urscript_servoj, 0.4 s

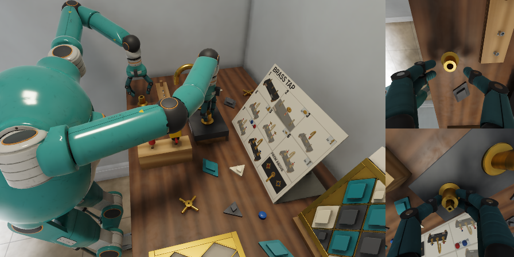R joints 112 15 -67 53 85 -95 5, 555 88 97, 0 -1 -100, 55 83 -1, 22, tips 0 -21 146, 12 19 146, -12 18 146. L joints 109 118 -99 141 -86 72 38, 300 372 69, 0 0 -100, 100 -10 0, 53, tips 0 35 145, 12 -34 146, -12 -34 146. Torso joints 421. Base. Camera 348 -658 692, 15 74 -65, 98 -21 -2
servoj([1.9571, 0.2535, -1.1684, 0.9192, 1.4761, -1.6668, 0.0829]) # right
rq_move(210) # right
set_thumb([0.000, -0.021, 0.146]) # right
set_index([0.012, 0.019, 0.146]) # right
set_middle([-0.012, 0.018, 0.146]) # right
servoj([1.8963, 2.0609, -1.7203, 2.4562, -1.5072, 1.2528, 0.6716]) # left
rq_move(149) # left
set_thumb([0.000, 0.035, 0.145]) # left
set_index([0.012, -0.034, 0.146]) # left
set_middle([-0.012, -0.034, 0.146]) # left
set_torso([0.421])
set_base([0.000, 0.000, 0.0000])

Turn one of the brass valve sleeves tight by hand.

servoj([1.9348, 0.2403, -1.1470, 0.9066, 1.4465, -1.6646, 0.9106]) # right
rq_move(239) # right
set_thumb([0.000, -0.003, 0.138]) # right
set_index([0.012, 0.007, 0.142]) # right
set_middle([-0.012, 0.005, 0.142]) # right
servoj([1.8852, 2.0487, -1.7317, 2.4491, -1.5163, 1.2416, 0.6734]) # left
set_index([0.012, -0.033, 0.146]) # left
set_torso([0.424])
